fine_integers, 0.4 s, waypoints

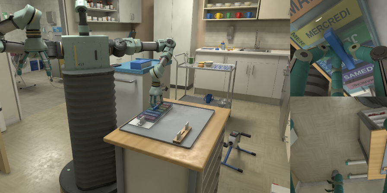R 374 -253 392, 0 0 -100, 0 100 0, 142, tips 0 -82 147, 71 41 147, -71 41 147. L 204 417 58, 0 -1 -100, 77 64 -1, 7, tips 0 17 145, 6 -7 143, -5 -7 143. Base. Camera 1453 -160 584, -88 35 -31, 37 93 0
37370,-25292,39239,8,-31401,4,14210,0,-8181,14668,7069,4080,14675,-7069,4080,14674,20431,41675,5773,-13379,-28398,105,716,0,1659,14537,554,-734,14276,-517,-731,14273,0,0,0

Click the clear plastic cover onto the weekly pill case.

37474,-25286,39168,8,-31404,-9,14210,0,-8180,14669,7068,4080,14675,-7068,4079,14675,20519,41674,5352,-13388,-28381,151,57,0,306,13887,-593,165,13427,585,166,13422,6,-30,-1
